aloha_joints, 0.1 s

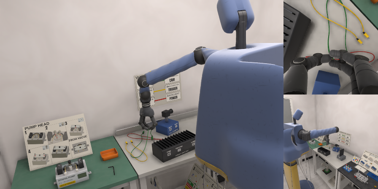R joints 94 20 -110 87 -72 4 137, 823 -46 118, 0 0 -100, 94 35 0, 0, tips 0 -10 159, 15 5 160, -15 5 160. Torso joints 827. Base. Camera -505 833 860, 81 -52 -29, -56 -82 -11
[1.641, 0.351, -1.912, 1.525, -1.256, 0.071, 2.387, 0.00, 0.000, -0.010, 0.159, 0.015, 0.005, 0.160, -0.015, 0.005, 0.160, 0.827, 0.000, 0.000, 0.000]

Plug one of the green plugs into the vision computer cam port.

[1.625, 0.309, -1.921, 1.513, -1.247, 0.066, 2.434, 0.00, 0.000, 0.000, 0.153, 0.015, -0.001, 0.155, -0.015, -0.002, 0.156, 0.829, 0.000, 0.000, -0.001]
